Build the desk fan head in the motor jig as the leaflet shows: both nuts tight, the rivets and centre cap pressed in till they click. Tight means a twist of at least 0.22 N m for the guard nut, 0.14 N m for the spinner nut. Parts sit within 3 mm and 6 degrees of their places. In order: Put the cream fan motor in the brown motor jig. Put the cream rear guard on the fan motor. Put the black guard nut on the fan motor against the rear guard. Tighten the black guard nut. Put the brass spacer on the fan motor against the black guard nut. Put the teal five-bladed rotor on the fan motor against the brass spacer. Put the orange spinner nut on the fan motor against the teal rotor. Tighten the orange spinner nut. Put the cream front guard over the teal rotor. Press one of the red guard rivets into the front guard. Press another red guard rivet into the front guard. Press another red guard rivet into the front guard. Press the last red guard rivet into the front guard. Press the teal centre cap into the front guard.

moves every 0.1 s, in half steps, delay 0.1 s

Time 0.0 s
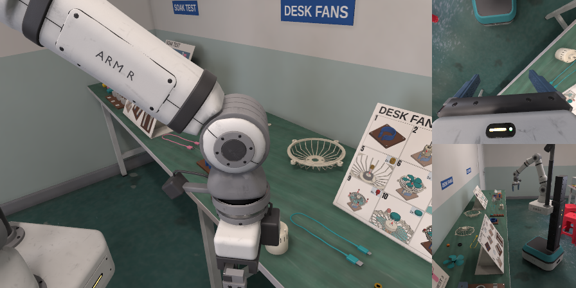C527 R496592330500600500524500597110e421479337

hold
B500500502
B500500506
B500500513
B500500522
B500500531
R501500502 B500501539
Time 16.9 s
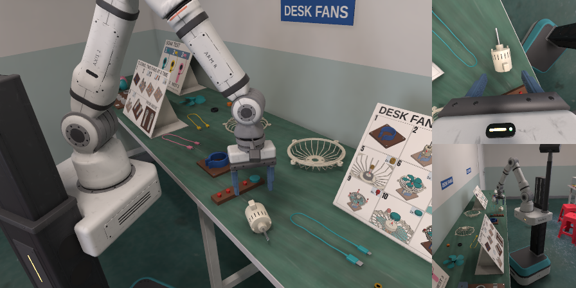C527 R507621418500600500401500489081e454486433

R505508454
hold
R500500500499500498500
hold
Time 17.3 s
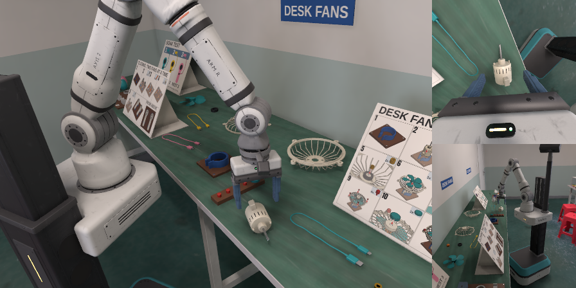C527 R508622410499600499402499483085e456489428

hold
R504520501500500500497
R506542500500500500496
R506556500500500500508
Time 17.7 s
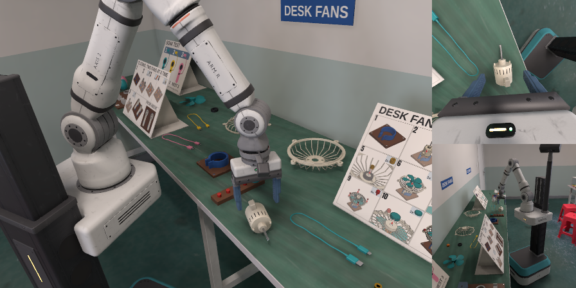C527 R509625410500600499402500483082e457489428

R506554500500500500497
R503550501
R503546501
R501542502
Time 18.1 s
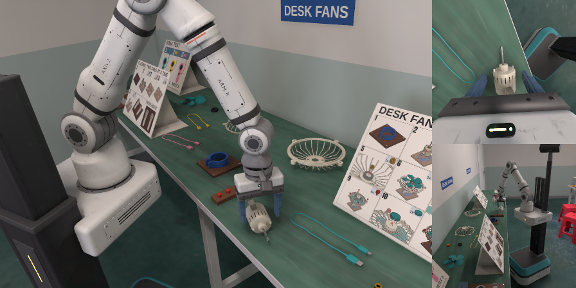C527 R510636410500600499402500483078e465495425

R499536504
R499524503
hold
R500500500500500500503
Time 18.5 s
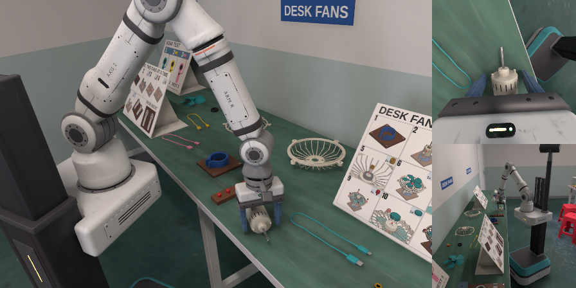C527 R510642411500600499402500483078e470500424

R500498500500500500497
hold
hold
R500500500500500500497
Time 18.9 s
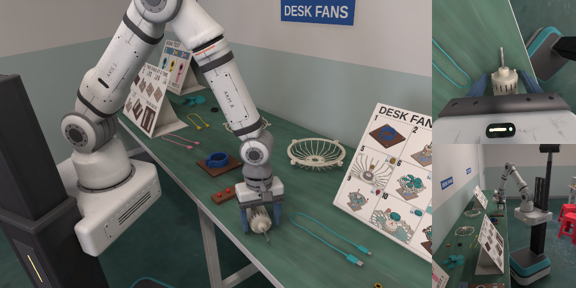C527 R510642411500600499402500483075e470500424

R500500500
R500500500500500500497
hold
R500500500500500500497
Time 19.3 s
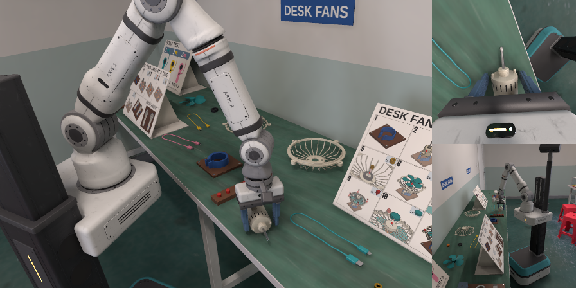C527 R510642411500600499402500483069e470500424

hold
R500500500500500500497
hold
R500500500500500500497
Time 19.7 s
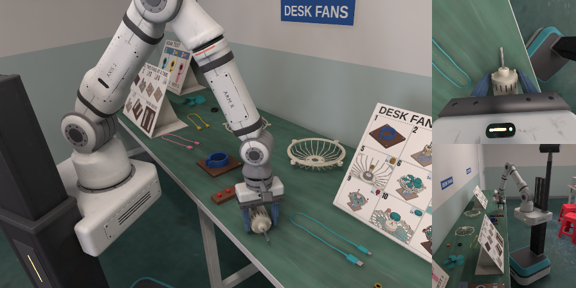C527 R510642411500600499402500483063e470500424

hold
R500498500500500500497
hold
R500500500500500500497
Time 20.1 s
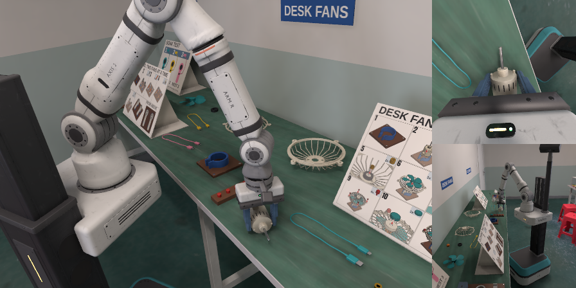C527 R510642411500600499402500483057e470500424

hold
R500500500500500500497
hold
hold
R500500500500500500496
R500500500500500500508
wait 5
R500472500
R498444501
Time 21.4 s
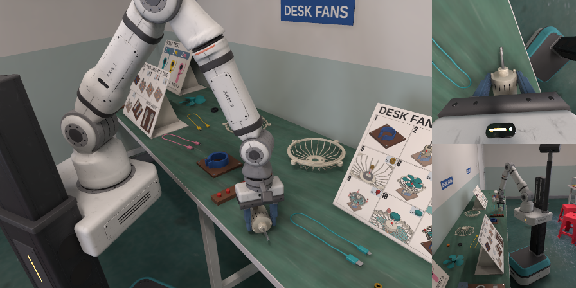C527 R510642411500600499402500483055e470500424

R498434501493502498500
R496450501486506496500
R503472501475508496500
R505488502467510497500
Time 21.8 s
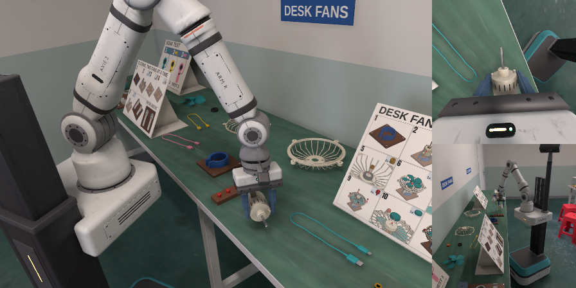C527 R509631411501600493401500485055e463493428

R506496504463512496500
R506498504461512497500
R504498505461512497500
R503496503461512497500
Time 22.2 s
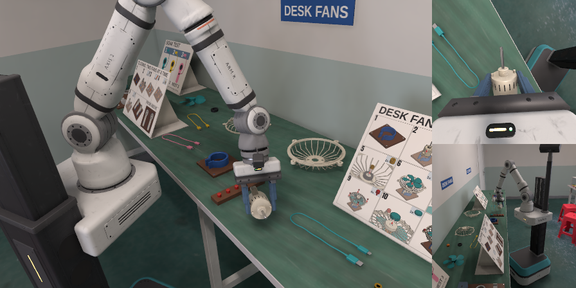C527 R510630411502594467400499492055e464493435

R504496505461512497500
R504496505461512499500
R502496506460512500500
R499494504460512501500
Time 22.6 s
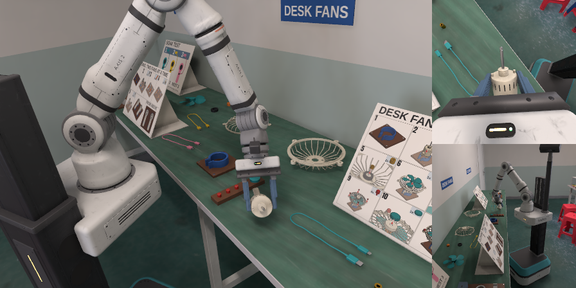C527 R511629412499582443400500501055e469497444

R499494504460512501500
R500494506461512503500
R500494506461512503500
R498494507462512505500
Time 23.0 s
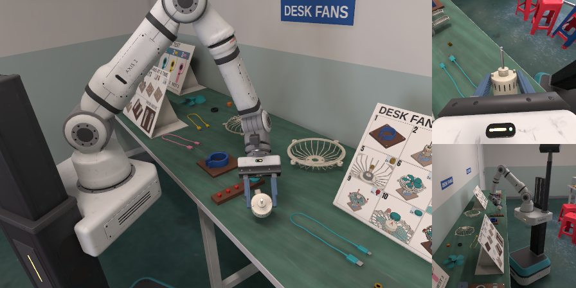C527 R511628413493563423400500509055e477504453

R498496507465510504500
R501502508470510504500
R502510506478506504500
R503518501486504503500
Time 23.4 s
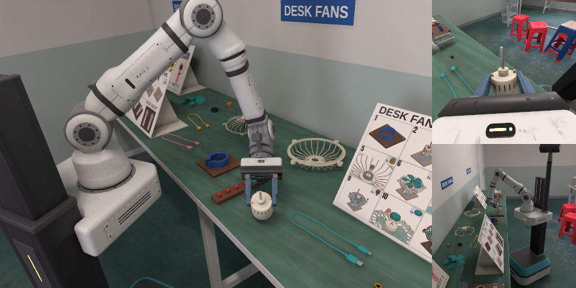C527 R511628415485544411401500517055e485515460

R502514499
R500506500
hold
hold
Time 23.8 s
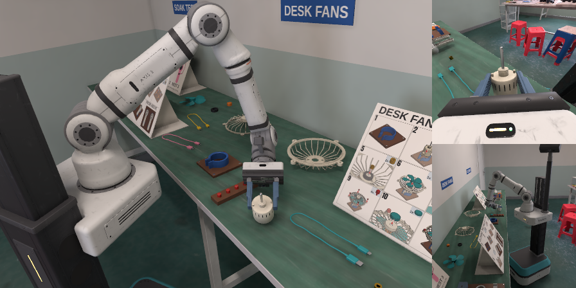C527 R511630415484540410402500517055e488520461

hold
R497500499
R496504499
R496506499
R496506501
R498504501
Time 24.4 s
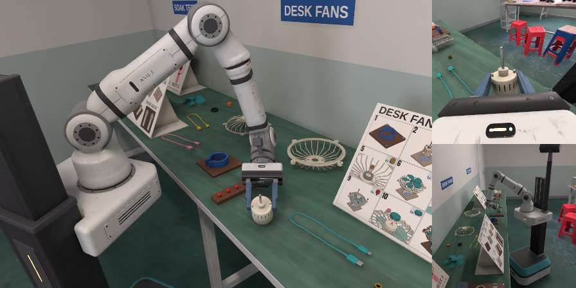C527 R511631415484540410402500517055e488520461

R498504501
R498504501
R500498500
hold
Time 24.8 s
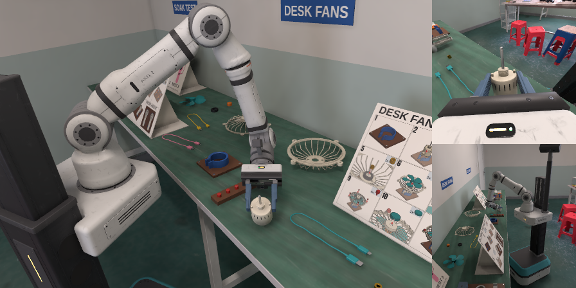C527 R510632415484540410402500517055e488521462

hold
hold
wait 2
R500500506
R502500512
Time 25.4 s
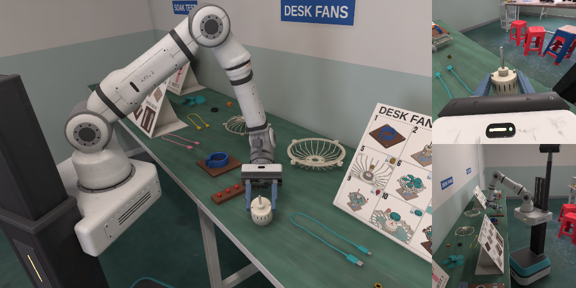C527 R511632415484540410402500517055e488521461

R503500516
R503502516
R503504516
R503506516
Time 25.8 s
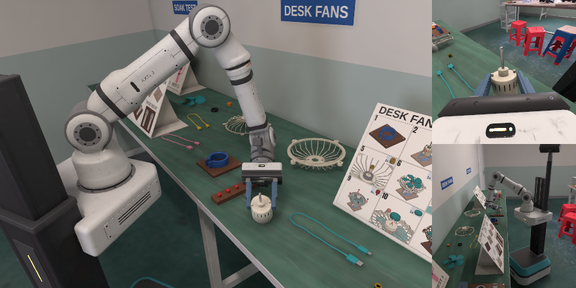C527 R511632417484540410402500517055e488522463

R503508514
R502510512
hold
hold
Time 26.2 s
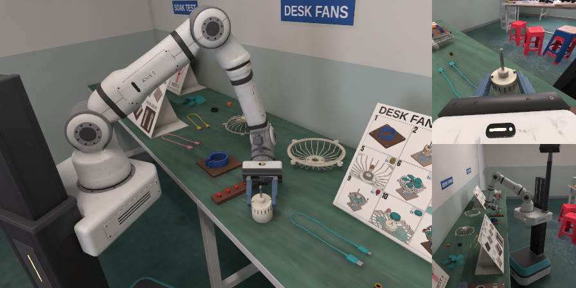C527 R512633420484540410402500517055e489523465

hold
R501506502
R503508508
R503508509
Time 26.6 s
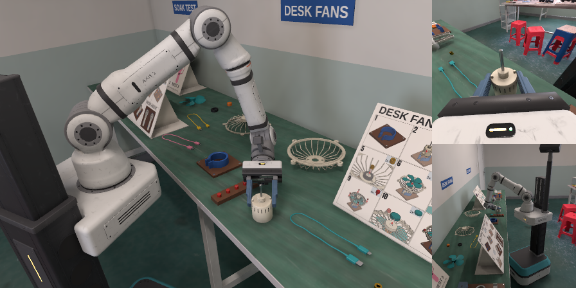C527 R512633421484540410402500517055e489523466

R503506508
R501504504
hold
hold
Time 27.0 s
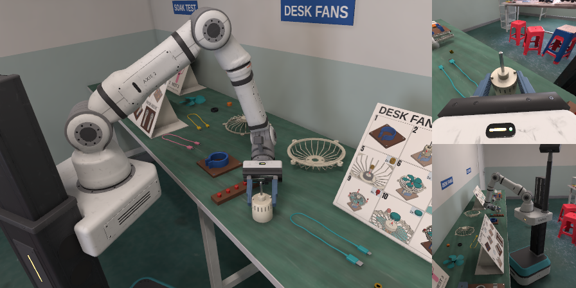C527 R512634422484540410402500517055e489524467

R500500500500500500500
hold
hold
hold
R500498500
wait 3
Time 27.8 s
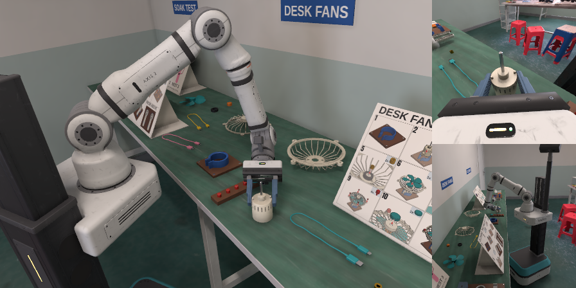C527 R512634422484540410402500517055e489524467

R500500500500500500521
hold
hold
hold
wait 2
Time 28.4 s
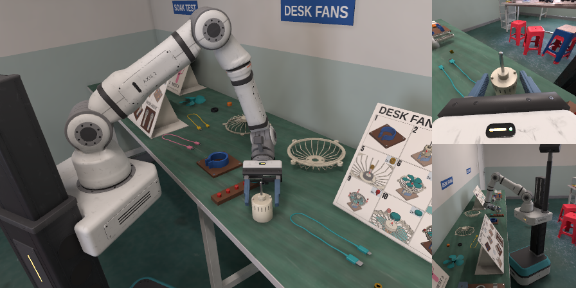C527 R512634422484540410402500517074e489524467

hold
hold
R502486516502502499505
R503470533504504499508
R504462535510506499500
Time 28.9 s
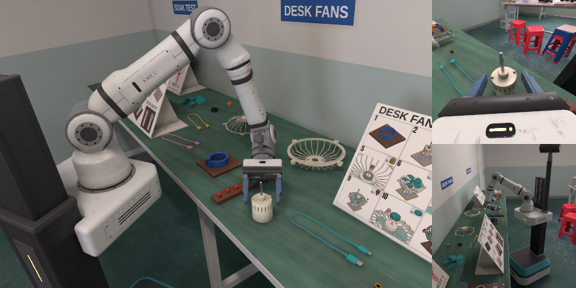C527 R512632424483540410402500518076e488523467

R502466525514508497509
R500472513520514495500
R498476505523518494500
R496478499527520493500
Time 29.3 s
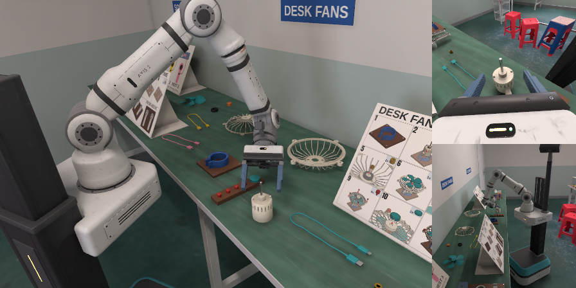C527 R513626429478550416403500525085e483515467

R494482496528520490500
R495484498530522489500
R497484497529522487500
R499482496529522487500
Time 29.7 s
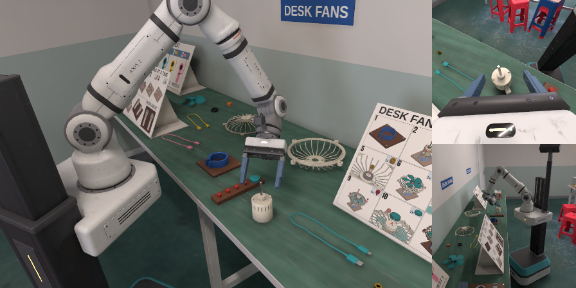C527 R511622429471567432408500539085e478507460

R497484497529522486500
R497484497528522484500
R497484497526522484500
R499482498526522482500
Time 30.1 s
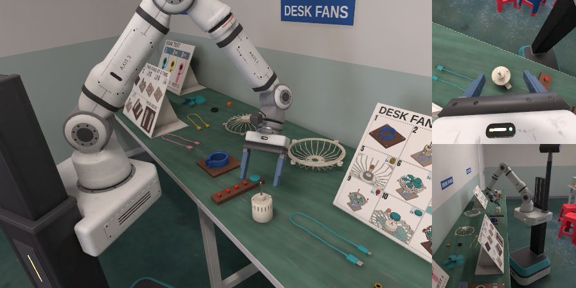C527 R511619428470582451415500552085e472499452

R502480499526522482500
R501480497525522481500
R501480497525522481500
R501480497524522479500
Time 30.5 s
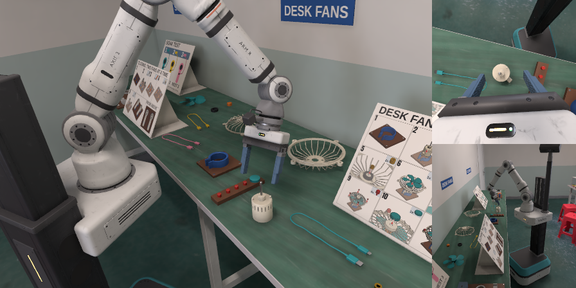C527 R511615428475592470424500565085e465493445

R503478497524522477500
R503478497522522477500
R505476496521522476500
R505478496519522476500
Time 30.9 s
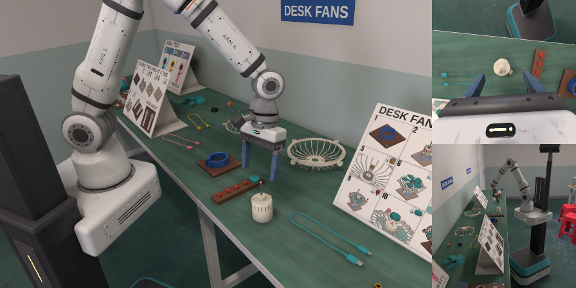C527 R512611427487598489435500576085e456487440

R502478495517520477500
R501486497512514485500
hold
hold
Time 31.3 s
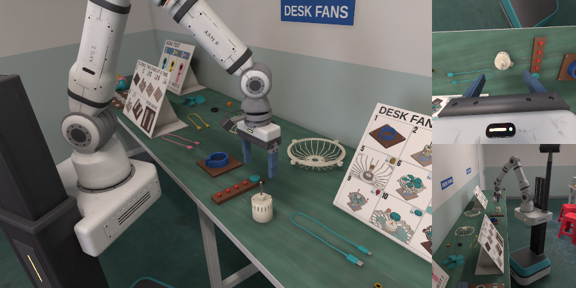C527 R512608426499600500444500583085e448483437

hold
R500500500
R499518498500500500495
R500550494
